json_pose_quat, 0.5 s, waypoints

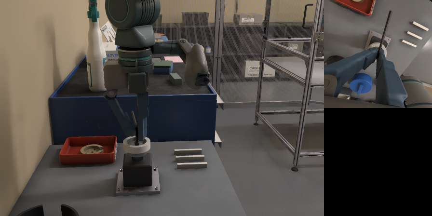R 516 -253 116, 0 -1 -100, -95 -32 0, 4. Camera 354 342 392, 17 -92 -34, -98 -18 0
{"arm": {"position": [0.516, -0.253, 0.116], "rotation": [0.003, 0.813, -0.583, 0.001], "gripper": 0.004}}

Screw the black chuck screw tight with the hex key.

{"arm": {"position": [0.514, -0.251, 0.116], "rotation": [0.002, 0.633, -0.774, 0.005], "gripper": 0.000}}
